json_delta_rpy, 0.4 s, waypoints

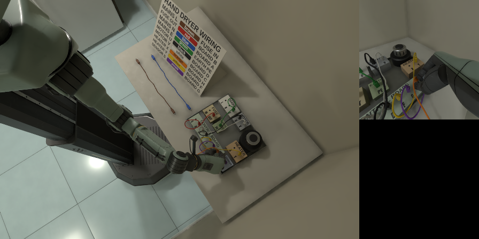R 516 -200 939, 26 44 -86, 83 -56 -4, 0, tips 17 43 149, 22 67 151, 9 54 76, -14 51 67. Base. Camera 416 -348 2045, -5 28 -96, 99 -9 -8

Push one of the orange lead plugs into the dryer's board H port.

{"arm": {"position": {"x": 0.8, "y": -0.9, "z": -12.3}, "rotation": {"roll": -0.4, "pitch": -0.1, "yaw": 0.0}, "thumb": {"thumb_x": 4.5, "thumb_y": 25.9, "thumb_z": -9.0}, "index": {"index_x": 5.2, "index_y": -26.3, "index_z": -11.0}, "middle": {"middle_x": 0.0, "middle_y": 0.0, "middle_z": 0.1}, "ring": {"ring_x": 0.0, "ring_y": 0.0, "ring_z": 0.1}}, "base": {"forward": 0.3, "left": 0.0, "turn_left": 0.0}}
